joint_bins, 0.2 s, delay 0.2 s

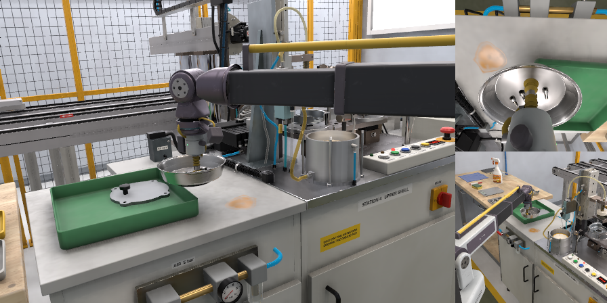R joints 13 91 169 176 0 -91 17, 853 -187 81, 0 0 -100, 50 87 0, 0. Torso joints 630. Camera 577 538 338, 26 -93 -26, -96 -26 -6

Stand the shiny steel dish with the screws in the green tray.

121 128 142 142 128 128 135 0 128
